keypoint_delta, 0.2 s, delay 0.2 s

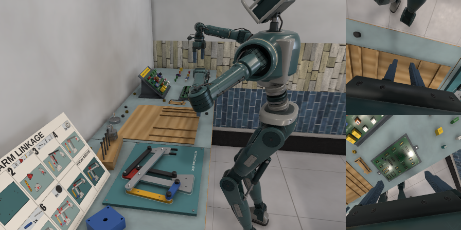R 172 411 1795, 0 100 0, 50 0 86, 110. L 130 571 1262, 0 100 1, -17 1 -99, 32. Base. Camera 652, 0 42 91, 100 1 0

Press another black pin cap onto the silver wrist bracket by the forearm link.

R500500500 L538503595500500501500500501 B500500500
